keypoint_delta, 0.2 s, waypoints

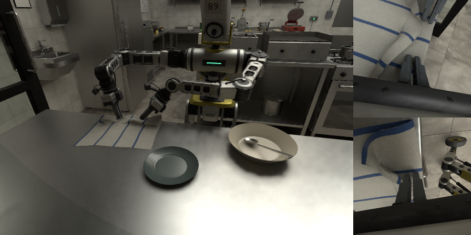R -278 437 815, 20 98 -8, 11 6 99, 6. L -162 435 798, -70 72 -6, -3 6 100, 6. Camera 453, -1 48 88, 100 1 0

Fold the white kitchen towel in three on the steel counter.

R499503498501500497502500506 L499501498501502505501502496
